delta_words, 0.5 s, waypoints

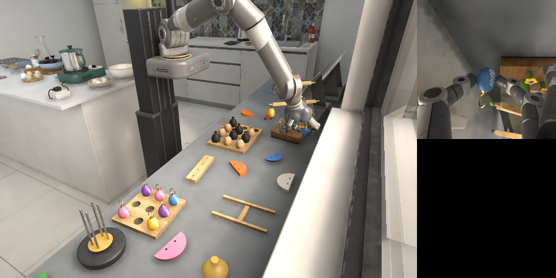R 415 547 1063, 44 84 33, -70 9 71, 32, tips 0 -29 176, 30 105 171, 0 26 178, -30 105 171. Base. Camera 1451, -2 48 88, 100 3 0

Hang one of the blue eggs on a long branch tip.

R right 1 down 1 away 3 cw 1 close 15t500503499i500501499m500494499r500500500 B500500500
